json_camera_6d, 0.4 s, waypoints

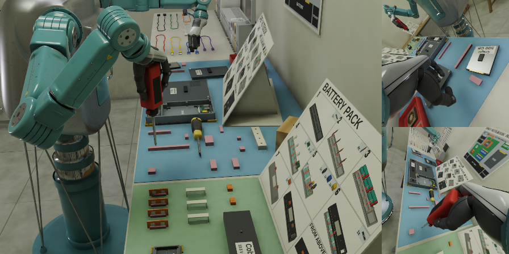R -92 -92 1044, 1 82 58, 58 -48 66, 35, tips 14 13 124, 21 63 125, 5 64 125. L 17 -329 1875, 5 89 46, 28 -45 85, 20, tips 16 -22 106, 17 -72 108, 7 -43 74. Base. Camera 624, -5 -89 -45
{"right": {"position": [-0.092, -0.092, 1.044], "rotation": [-0.814, -0.327, 0.480, 0.581, -0.478, 0.659], "gripper": 0.035, "thumb": [0.014, 0.013, 0.124], "index": [0.021, 0.063, 0.125], "middle": [0.005, 0.064, 0.125]}, "left": {"position": [0.017, -0.329, 1.875], "rotation": [-0.958, -0.086, 0.274, 0.283, -0.452, 0.846], "gripper": 0.020, "thumb": [0.016, -0.022, 0.106], "index": [0.017, -0.072, 0.108], "middle": [0.007, -0.043, 0.074]}, "base": [0.000, 0.000, 0.000]}

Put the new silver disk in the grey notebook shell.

{"right": {"position": [-0.092, -0.093, 1.044], "rotation": [-0.814, -0.326, 0.480, 0.581, -0.477, 0.660], "gripper": 0.020, "thumb": [0.018, 0.057, 0.111], "index": [0.020, 0.035, 0.112], "middle": [0.005, 0.049, 0.118]}, "left": {"position": [-0.052, -0.330, 1.878], "rotation": [-0.626, -0.328, 0.708, 0.779, -0.312, 0.544], "gripper": 0.020, "thumb": [0.016, -0.022, 0.107], "index": [0.017, -0.072, 0.108], "middle": [0.007, -0.043, 0.074]}, "base": [0.000, 0.000, 0.000]}
